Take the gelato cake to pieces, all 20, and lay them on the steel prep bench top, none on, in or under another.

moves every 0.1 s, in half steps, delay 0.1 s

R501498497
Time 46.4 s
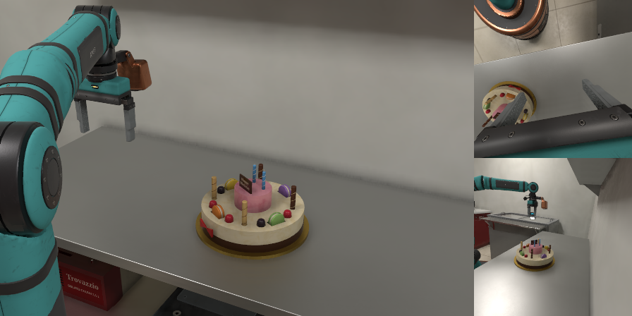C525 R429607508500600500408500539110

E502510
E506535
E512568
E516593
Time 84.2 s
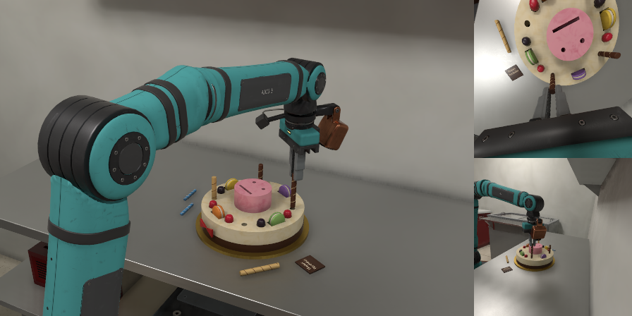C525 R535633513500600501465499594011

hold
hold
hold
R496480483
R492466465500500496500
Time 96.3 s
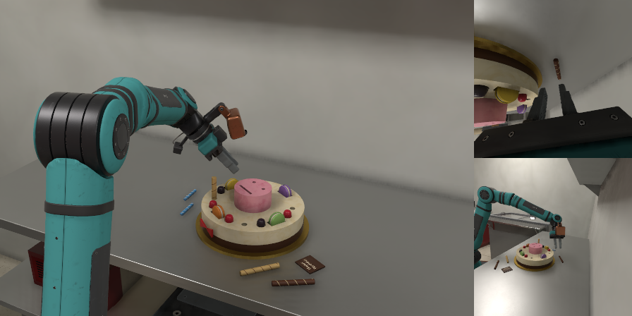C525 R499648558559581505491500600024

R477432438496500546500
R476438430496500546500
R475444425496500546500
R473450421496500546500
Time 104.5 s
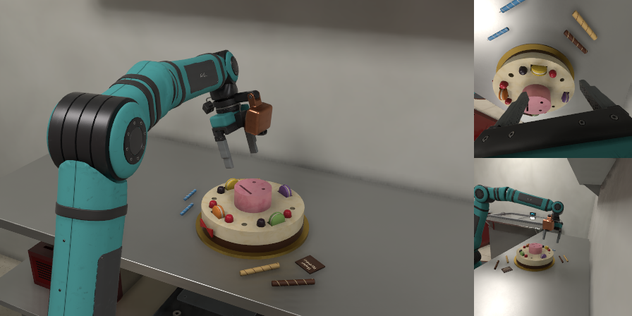C525 R504637542524596483559499581099

R515486436518534522500
R517490436519534518500
R518498431520534517500
R518504428519532514500
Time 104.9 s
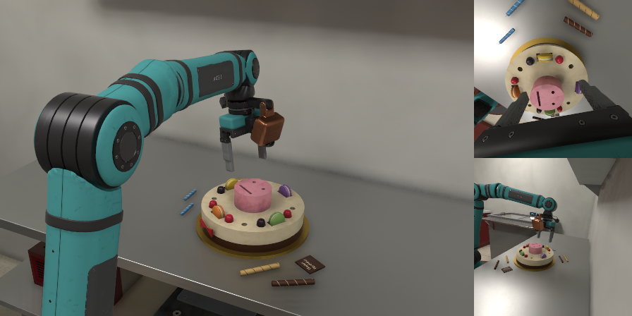C525 R507634529508599492577499564099

R517518437514522511500
R514528453508512506500
R508524474
R503512488
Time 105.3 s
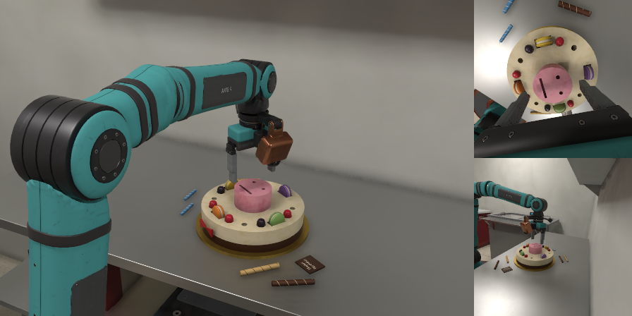C525 R510637519501600500584499554099

R499500494500500500500
hold
hold
hold
hold
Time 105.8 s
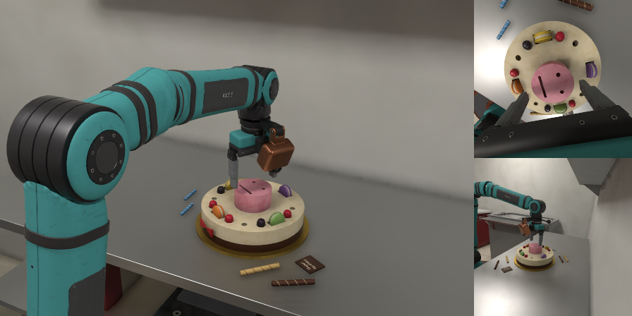C525 R511639518501600500585500553099

hold
R498498499
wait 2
R497516501
R496534502
R496550502
R497554501
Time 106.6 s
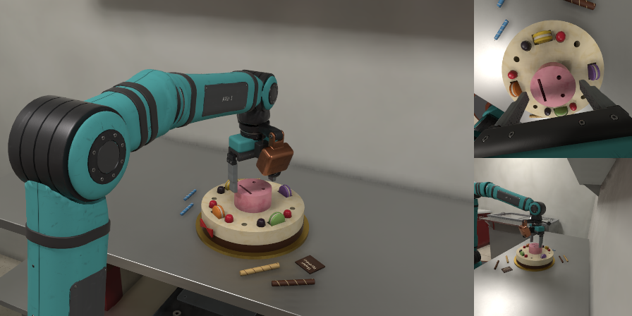C525 R510643518501600500585500553099

R498552499
R498546499
R498530499
hold
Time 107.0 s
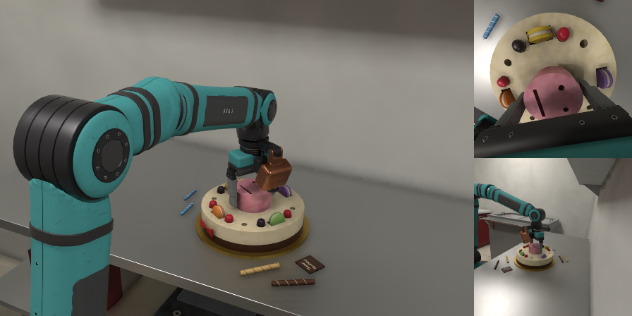C525 R510653519500600500585500553099

hold
R498498499499500502491
hold
hold
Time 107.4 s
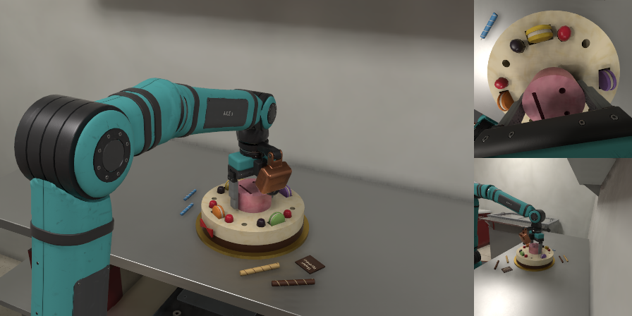C525 R510653519500600500585500553090

hold
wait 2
R499496497503498499495
R500494496
R500486496503498499495
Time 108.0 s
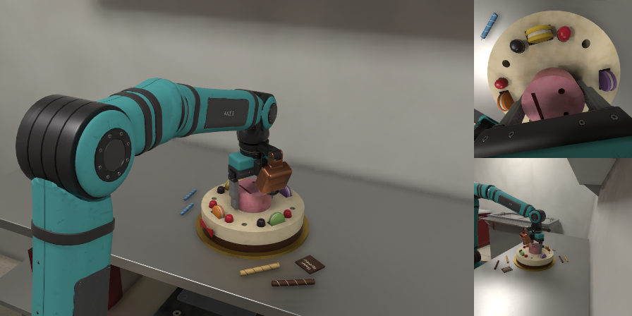C525 R510654519500600500585500553089

R499476497500500500500
R499454497500500500495
R498434499
R499422497500500500495
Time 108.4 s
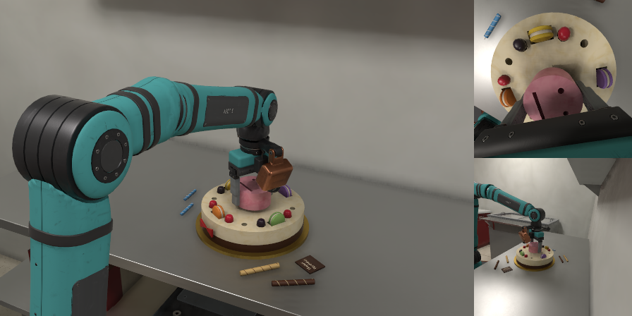C525 R510649518500600501584500554084

R498424499
R498434499
R498448499500500500495
R499460497
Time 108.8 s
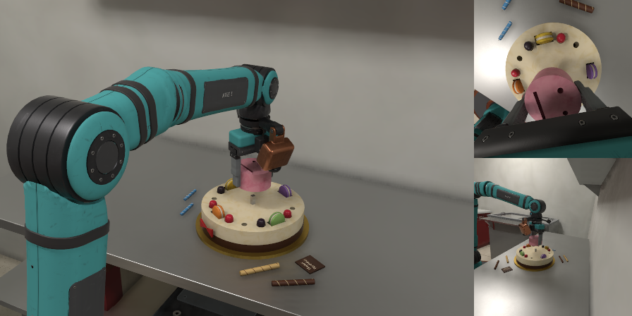C525 R510636518500600500584500554081

R501470498
R498478499500500500495
R498484499
R498486499500500500505
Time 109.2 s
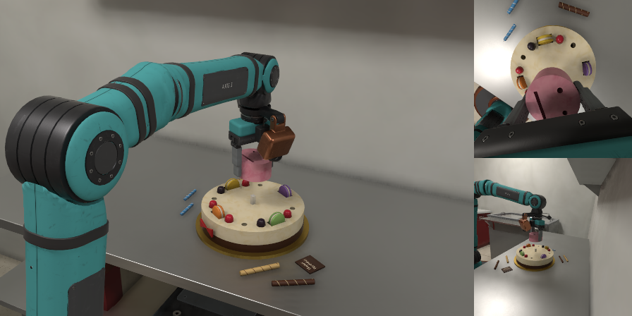C525 R510632518500600500584500554078

hold
R499492497500500500505
hold
R498494499501500498505
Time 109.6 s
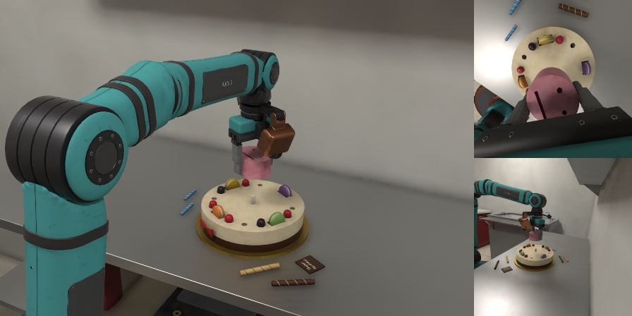C525 R510631518500600500584500554075

hold
R498496499500500500505
hold
hold
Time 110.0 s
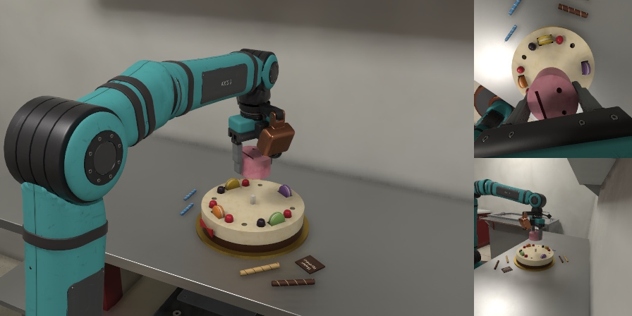C525 R510630518500600501584499554073

R527502491
R556510484
R589520477
R606528473
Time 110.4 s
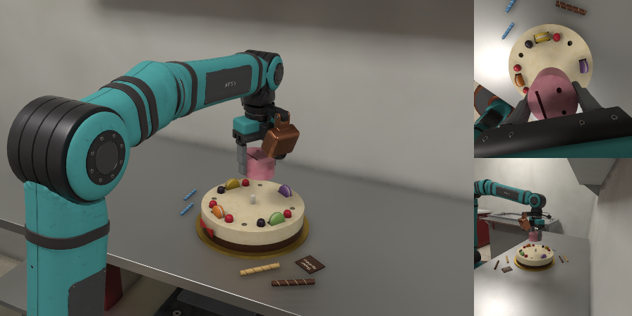C525 R514631517500600500584500554073

R615536469
R616542468
R613546468
R609552471
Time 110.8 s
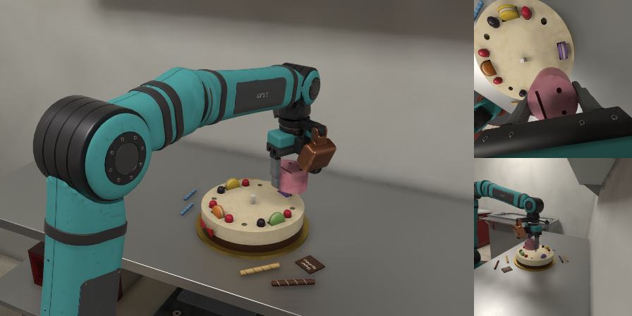C525 R537639512499600501584500554073

R604562472
R596572474
R579584477
R561590482
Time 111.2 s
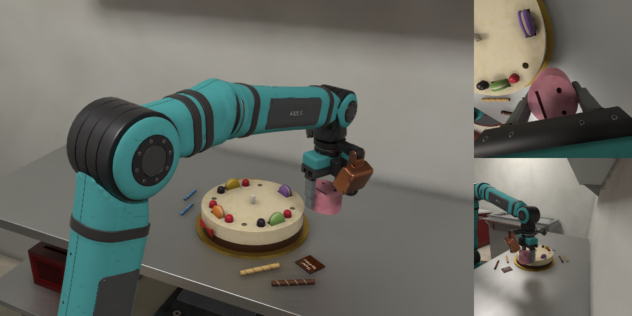C525 R553649508499600500584500554073

R538580489
R518564495
R505544496
R499530497
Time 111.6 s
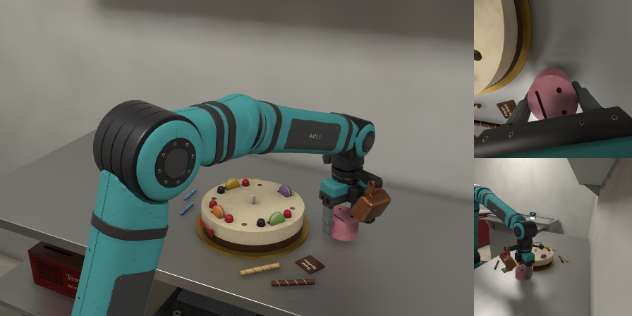C525 R562664506500600500584500554073

R498516499
R498508499500500500526
hold
hold
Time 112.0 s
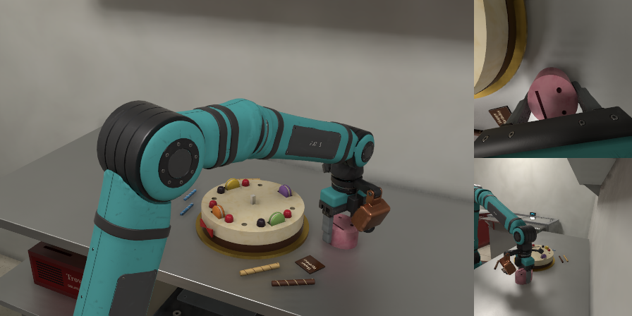C525 R562669505500600500584500554087

hold
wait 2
R496466500
R493434500
R484400502
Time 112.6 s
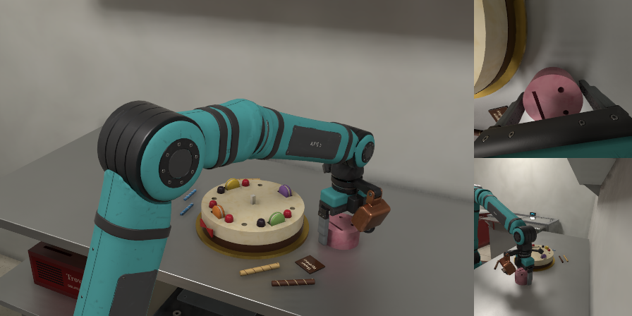C525 R562666505500600500584500554099

R476384504
R460380507
R445384512
R424398518
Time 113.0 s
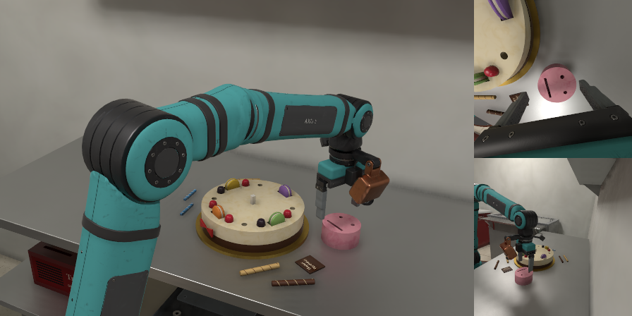C525 R559649506500600500584500554099

R408414521500502500460
R390440527500502500460
R378462527500500500460
R374490527500500500460
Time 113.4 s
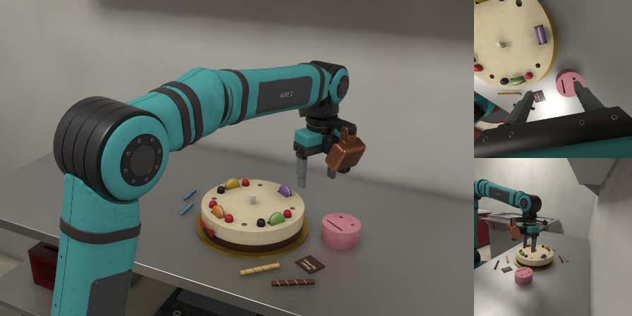C525 R544633510500600500585500553067

R376510528500500500473
R381534526
R392550524
R420558518
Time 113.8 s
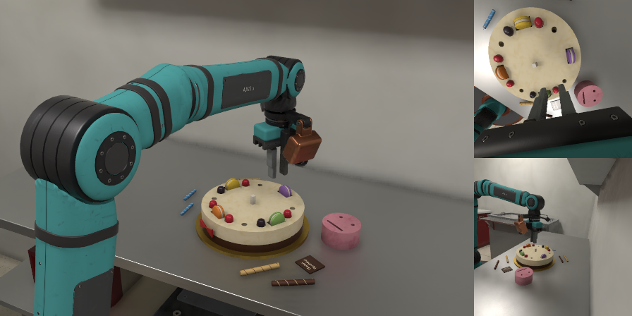C525 R522634515501600500585499553022

R449556510
R476536504
hold
hold
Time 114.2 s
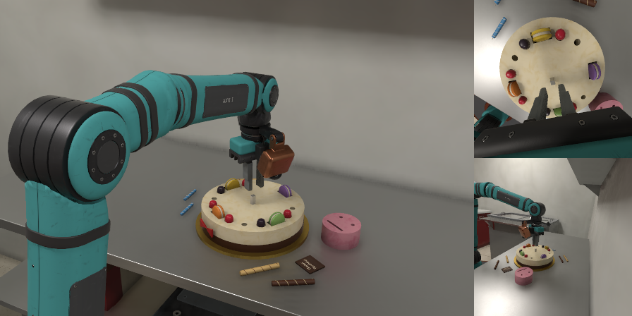C525 R510644518501600500585500553022

R498498499
hold
R498500499
R501514498
R501528498501498503500
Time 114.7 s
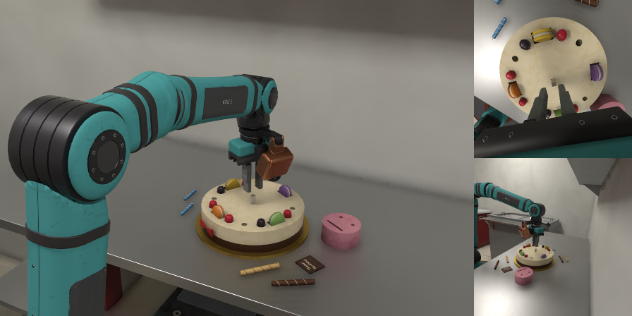C525 R510644518500600500585500553022

R501538498
R499536497500500500496
R499526497
R498512499500500500496
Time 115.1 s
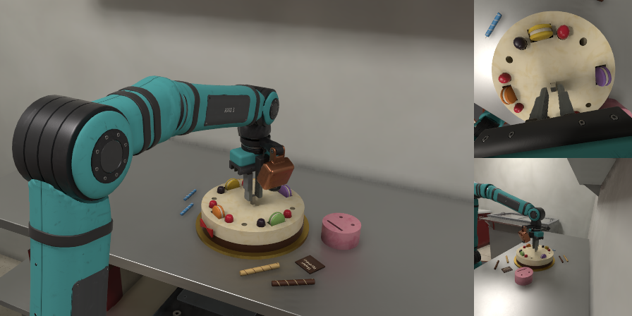C525 R511652518500600500584500554018

hold
R498498499500500500496
R499498497
R499498497500500500497
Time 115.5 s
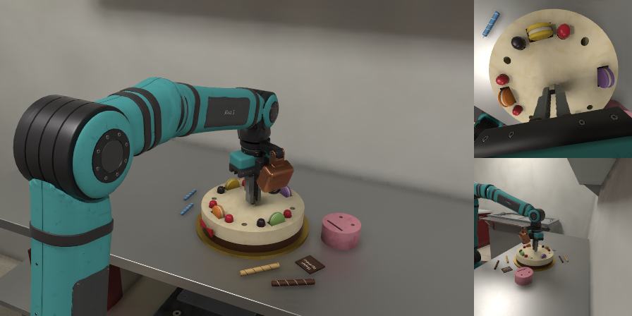C525 R511652518500600500584500554011

hold
hold
hold
R498478499
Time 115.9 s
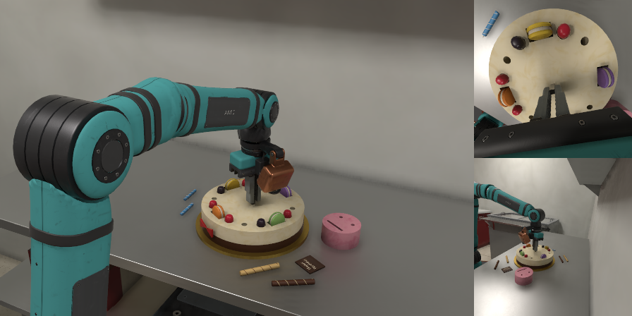C525 R511652518500600500584500554009

R498456499
R498438499501500498500
R499438497
R499456497
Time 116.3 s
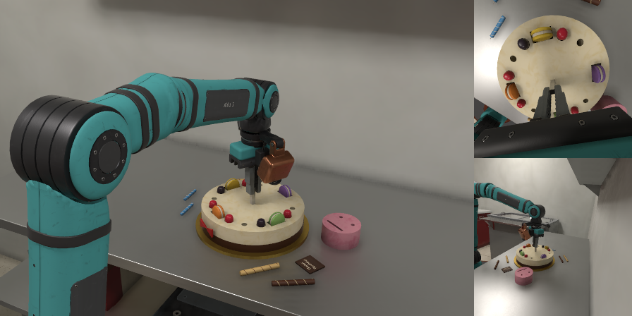C525 R511645518500600500584500554009

hold
hold
hold
R509472508498500499500
R522450521494500498500
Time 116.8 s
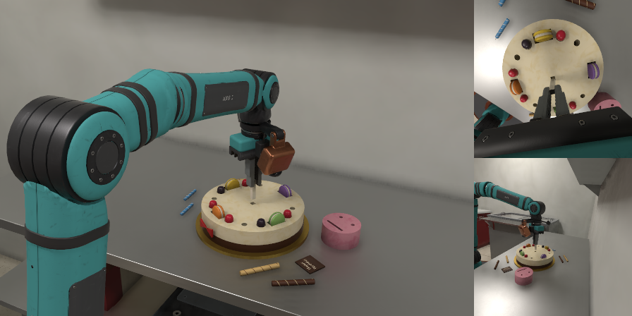C525 R511641518500600500584500554009

R544444543483500489500
R560460555471498482500
R569480563465498477500
R570494564461498475500
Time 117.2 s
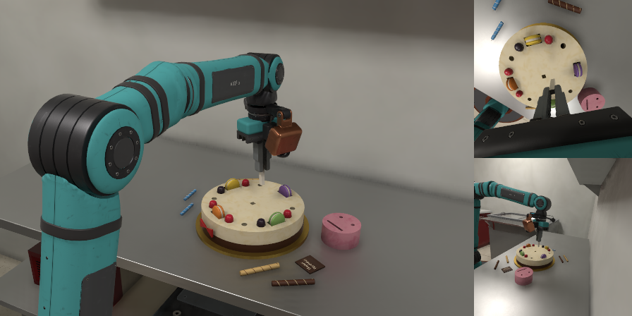C525 R517633524505600492584500554009

R569508562461498475500
R565522562462498475500
R561534560463498473500
R556544556461498472500
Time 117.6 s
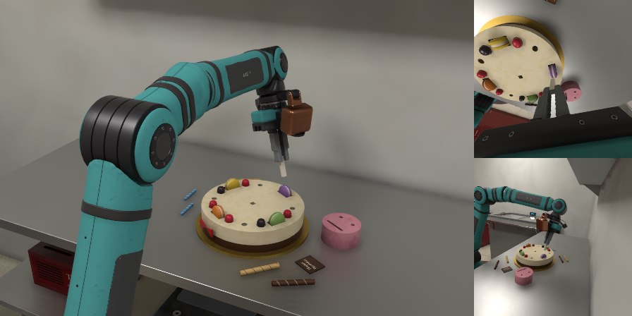C525 R531634537521592466583501555009

R549554549461498472500
R540564544460496473500
R530576537462496474500
R522584532466496475500
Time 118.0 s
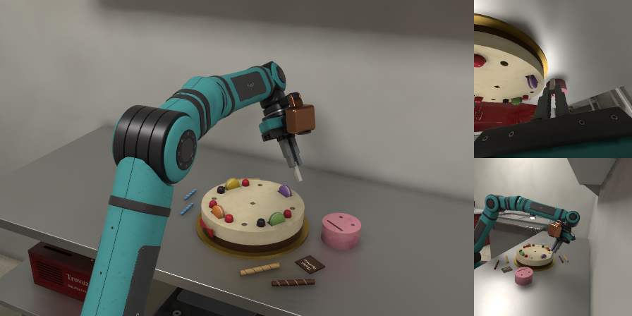C525 R539643545534579449583500556009

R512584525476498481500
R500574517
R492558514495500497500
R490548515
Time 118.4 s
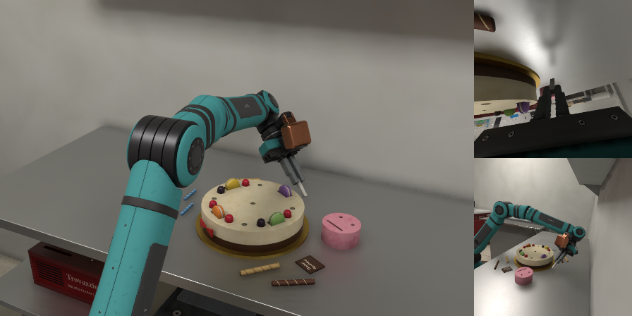C525 R542658550543565438582500557009

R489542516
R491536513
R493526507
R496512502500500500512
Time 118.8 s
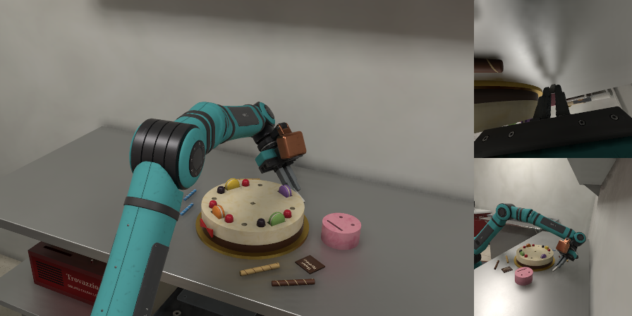C525 R540666553544564437582500557010

hold
hold
hold
hold
hold
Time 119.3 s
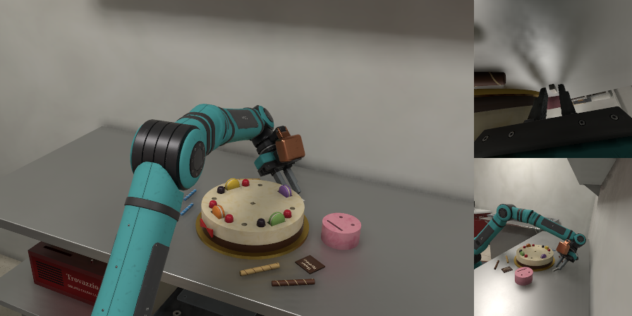C525 R540668553544564437582500557022

R498468496502500501500
R496438492503500502500
R485408480513500506500
R474400467520500514500
R461400451528500519500
